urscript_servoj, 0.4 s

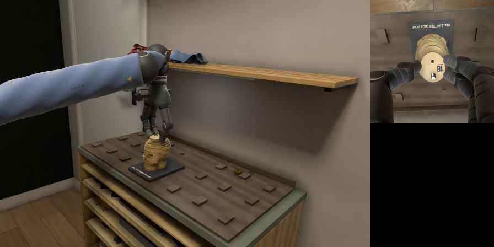R joints 35 4 23 73 -33 -108 -59, 904 -441 145, 2 0 -100, 36 93 1, 39, tips 0 -31 176, 15 29 178, -15 32 178. Torso joints 946. Base. Camera 199 -953 441, 83 48 -28, 51 -86 4
servoj([0.6195, 0.0674, 0.4088, 1.2675, -0.5768, -1.8902, -1.0305])
rq_move(190)
set_thumb([0.000, -0.031, 0.176])
set_index([0.015, 0.029, 0.178])
set_middle([-0.015, 0.032, 0.178])
set_torso([0.946])
set_base([0.000, 0.000, 0.0000])

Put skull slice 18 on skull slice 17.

servoj([0.6191, 0.0668, 0.4085, 1.2687, -0.5769, -1.8894, -1.0303])
rq_move(182)
set_thumb([0.000, -0.038, 0.179])
set_index([0.015, 0.041, 0.182])
set_middle([-0.015, 0.039, 0.180])
set_base([0.000, 0.000, -0.0004])
